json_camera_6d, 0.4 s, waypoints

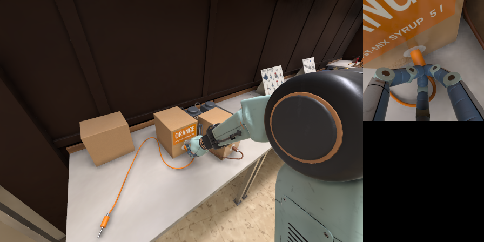R 45 150 692, -36 37 86, 81 59 9, 2, tips 0 -7 142, 4 5 149, -12 5 151. Base. Camera 564, 0 -84 -55
{"arm": {"position": [0.045, 0.150, 0.692], "rotation": [0.471, -0.722, 0.508, 0.806, 0.586, 0.086], "gripper": 0.002, "thumb": [0.000, -0.007, 0.142], "index": [0.004, 0.005, 0.149], "middle": [-0.012, 0.005, 0.151]}, "base": [0.000, 0.000, 0.000]}

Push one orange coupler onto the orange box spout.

{"arm": {"position": [0.045, 0.151, 0.694], "rotation": [0.474, -0.724, 0.501, 0.803, 0.589, 0.093], "gripper": 0.001, "thumb": [0.000, -0.011, 0.144], "index": [-0.006, -0.004, 0.142], "middle": [0.007, -0.004, 0.142]}, "base": [0.000, 0.000, 0.000]}
